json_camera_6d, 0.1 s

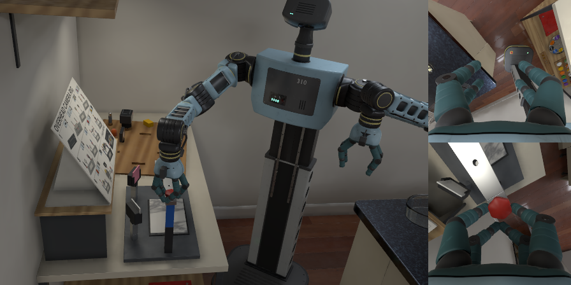R -139 162 1237, -8 89 46, 94 22 -25, 30, tips 19 -23 130, 19 24 131, -19 5 130, -19 -5 130. L 425 66 1214, -9 88 46, -89 -28 37, 60, tips 19 38 131, 19 -38 131, -19 -37 131, -19 38 131. Base. Camera 978, 9 -88 -46
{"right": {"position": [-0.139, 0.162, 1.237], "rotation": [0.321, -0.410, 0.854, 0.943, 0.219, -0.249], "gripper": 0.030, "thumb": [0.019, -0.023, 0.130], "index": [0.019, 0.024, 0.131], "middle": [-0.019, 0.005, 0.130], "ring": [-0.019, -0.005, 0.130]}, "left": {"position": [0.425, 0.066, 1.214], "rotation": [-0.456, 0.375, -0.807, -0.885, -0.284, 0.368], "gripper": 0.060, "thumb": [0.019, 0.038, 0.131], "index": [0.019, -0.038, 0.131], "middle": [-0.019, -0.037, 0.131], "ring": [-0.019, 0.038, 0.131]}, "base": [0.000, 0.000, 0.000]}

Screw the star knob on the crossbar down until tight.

{"right": {"position": [-0.142, 0.160, 1.238], "rotation": [0.517, -0.353, 0.779, 0.851, 0.303, -0.428], "gripper": 0.016, "thumb": [0.019, -0.004, 0.124], "index": [0.019, -0.006, 0.118], "middle": [-0.019, -0.020, 0.114], "ring": [-0.019, 0.020, 0.114]}, "left": {"position": [0.425, 0.066, 1.214], "rotation": [-0.456, 0.375, -0.807, -0.885, -0.284, 0.368], "gripper": 0.060, "thumb": [0.019, 0.039, 0.131], "index": [0.019, -0.037, 0.131], "middle": [-0.019, -0.038, 0.131], "ring": [-0.019, 0.038, 0.131]}, "base": [0.000, 0.000, 0.000]}
